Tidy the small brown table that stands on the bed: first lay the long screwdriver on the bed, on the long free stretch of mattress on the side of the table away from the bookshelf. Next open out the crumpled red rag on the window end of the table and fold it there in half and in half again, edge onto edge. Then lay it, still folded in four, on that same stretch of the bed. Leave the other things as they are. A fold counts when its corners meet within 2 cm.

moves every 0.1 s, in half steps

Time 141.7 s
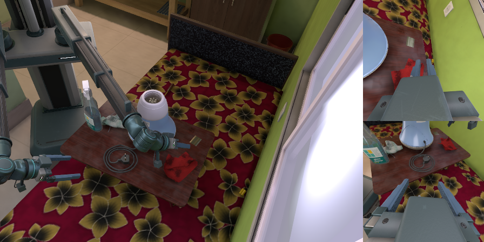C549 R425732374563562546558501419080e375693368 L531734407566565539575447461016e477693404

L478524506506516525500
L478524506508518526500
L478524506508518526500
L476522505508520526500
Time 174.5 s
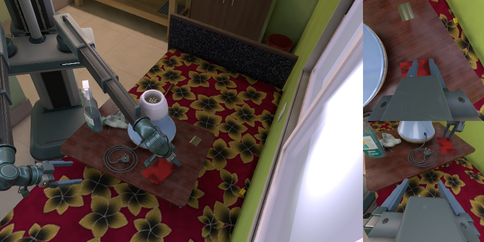C549 R425742374563562546558500419080e374703368 L523759403538589524564493424031e485703409

L500498503500500500508
L500498503
L499498504498500499508
hold
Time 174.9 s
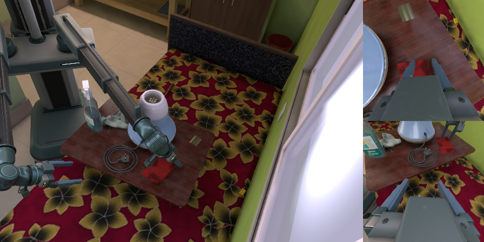C549 R425742374563562546558500419080e375703368 L523759403538589525564494424046e485703409

L500498503
hold
hold
R502492501 L500494503
R502480501e500482500 L500480503e501482506
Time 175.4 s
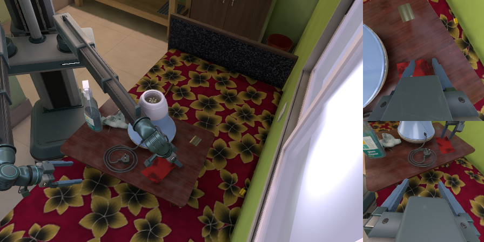C549 R425742373563562546558501419080e375703368 L523759403538589525564494424046e485703409

R499462502e500466500 L500462503e500466503
R496446502e496458499 L498446503e497458500
R496440502e495454496 L499440502e495454496
R499442502e497456498 L499442502e496456495
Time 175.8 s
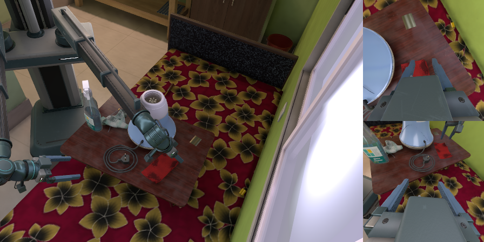C549 R425732374564562546558501419080e374694368 L523749404539589525564493424046e485694409

R499452502e500456500 L499450502e501456498
R499466502e504466501 L499464502e506466499
hold
hold
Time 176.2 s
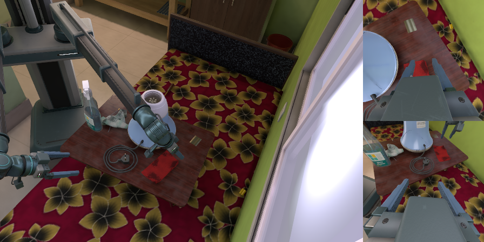C549 R425727374563562546558501419080e374687368 L523744404538589524564493424046e485687409

hold
R499494502
hold
L496496499500504503480
L486498495502514507500
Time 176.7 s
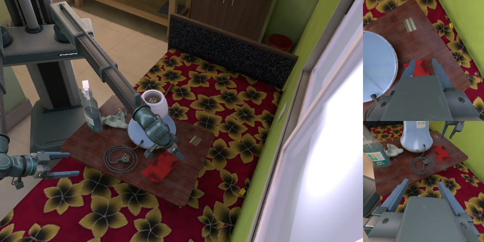C549 R425727374563562546558501419080e375687368 L523744403538590524562494422046e485687409

L478502489505526514500
L468506483507540520500
L460510480508550526500
L457508477506552525500
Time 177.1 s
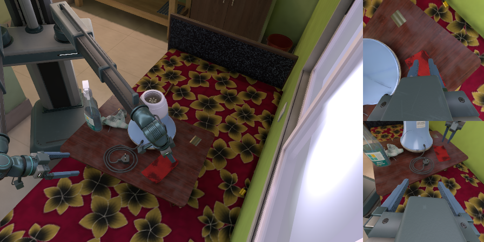C549 R425727374563562546558501419080e375687368 L516747399530594518535507406026e483687409

L457506477505554524500
L457506477503554522500
L458504479503554522500
L458504479503556520500
